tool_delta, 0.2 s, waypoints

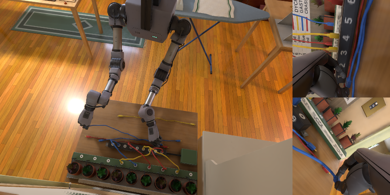R -360 1092 379, -37 92 -16, -9 -20 -98, 0, tips 15 36 124, 21 56 125, 5 45 63, -12 43 56, -28 40 50. L 129 1134 284, 66 67 -34, 31 17 94, 11, tips 15 -28 124, 22 -64 126, 5 -44 74, -11 -40 66, -27 -37 59. Base. Camera 1158, 3 87 48, 100 -3 0

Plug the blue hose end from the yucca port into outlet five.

R500500500500500500501t506522491i498479490r500500500l500500500 L502502501500500500499t500500500i500500500m500500500r500500500l500500500 B500500500
